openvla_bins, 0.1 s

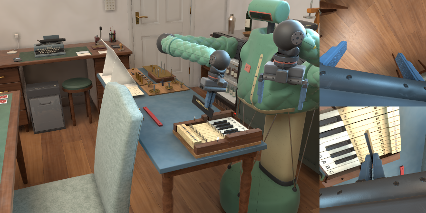R 218 -6 1453, -19 93 32, -92 -6 -38, 5. L 376 -13 1010, 2 92 39, 87 18 -46, 110. Camera 1557, -2 -92 -39

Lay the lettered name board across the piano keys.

143 135 122 127 126 129 0 128 128 128 128 128 128 255
